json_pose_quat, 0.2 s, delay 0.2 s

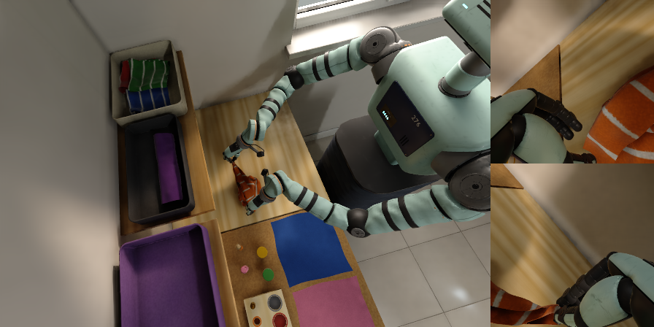R 595 -155 95, 14 1 -99, 99 6 14, 0, tips 11 30 105, 17 41 105, 4 40 106. L 547 54 38, 1 0 -100, -93 -37 -1, 28, tips 13 -19 105, 18 -59 105, 3 -60 105. Base. Camera 575 251 955, -4 -40 -92, -97 24 -7
{"right": {"position": [0.595, -0.155, 0.095], "rotation": [0.050, 0.685, 0.725, 0.052], "gripper": 0.000, "thumb": [0.011, 0.030, 0.105], "index": [0.017, 0.041, 0.105], "middle": [0.004, 0.040, 0.106]}, "left": {"position": [0.547, 0.054, 0.038], "rotation": [0.002, -0.827, 0.563, -0.003], "gripper": 0.028, "thumb": [0.013, -0.019, 0.105], "index": [0.018, -0.059, 0.105], "middle": [0.003, -0.060, 0.105]}, "base": [0.000, 0.000, 0.000]}

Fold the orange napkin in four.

{"right": {"position": [0.595, -0.154, 0.095], "thumb": [0.013, 0.042, 0.101], "index": [0.016, 0.034, 0.102], "middle": [0.004, 0.035, 0.103]}, "left": {"position": [0.548, 0.053, 0.037], "rotation": [0.000, -0.827, 0.563, -0.002], "gripper": 0.026, "thumb": [0.012, -0.020, 0.104], "middle": [0.003, -0.059, 0.105]}}
